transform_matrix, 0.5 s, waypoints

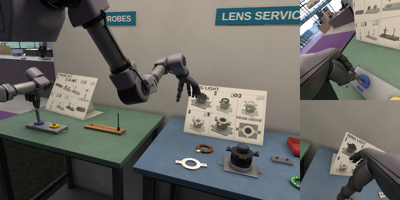R 584 -428 1120, 7 3 -100, 91 -41 5, 96, tips 15 -12 123, 26 105 124, 5 106 125, -16 106 122, -40 102 103. L 393 410 1016, -1 1 -100, -48 -88 0, 6, tips 16 -37 124, 21 -56 124, 5 -60 125, -11 -40 60, -27 -38 55. Base. Camera -449 -623 1399, 90 34 -28, 36 -93 2
right matrix: 0.410 0.909 0.068 0.584 0.910 -0.413 0.027 -0.428 0.053 0.050 -0.997 1.120; gripper: 0.096; thumb: 0.015 -0.012 0.123; index: 0.026 0.105 0.124; middle: 0.005 0.106 0.125; ring: -0.016 0.106 0.122; little: -0.040 0.102 0.103
left matrix: 0.877 -0.481 -0.008 0.393 -0.481 -0.877 0.005 0.410 -0.009 0.000 -1.000 1.016; gripper: 0.006; thumb: 0.016 -0.037 0.124; index: 0.021 -0.056 0.124; middle: 0.005 -0.060 0.125; ring: -0.011 -0.040 0.060; little: -0.027 -0.038 0.055
base: 0.000 0.000 0.000

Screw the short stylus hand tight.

right matrix: 0.411 0.909 0.068 0.584 0.910 -0.413 0.027 -0.428 0.053 0.051 -0.997 1.120
left matrix: 0.025 -1.000 -0.005 0.391 -1.000 -0.025 0.004 0.409 -0.004 0.005 -1.000 1.015; gripper: 0.000; thumb: 0.017 -0.054 0.118; index: 0.021 -0.050 0.123; middle: 0.005 -0.051 0.121; ring: -0.012 -0.042 0.057; little: -0.027 -0.039 0.052
